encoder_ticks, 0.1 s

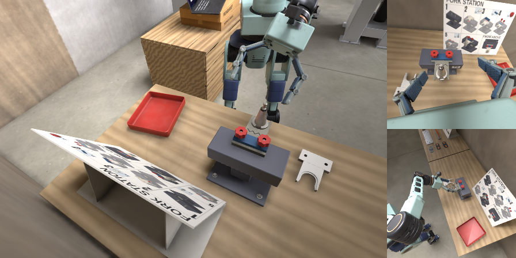R joints 58 61 81 129 57 -79 -91, 576 -80 234, 65 -39 -65, -25 -92 31, 138. Torso joints 428. Camera 1001 -170 579, -63 -13 -76, -13 99 -7
2702,2747,2965,3521,2700,1147,1016,138,428

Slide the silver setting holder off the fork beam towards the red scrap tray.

2717,2759,2999,3501,2779,1190,1063,138,430
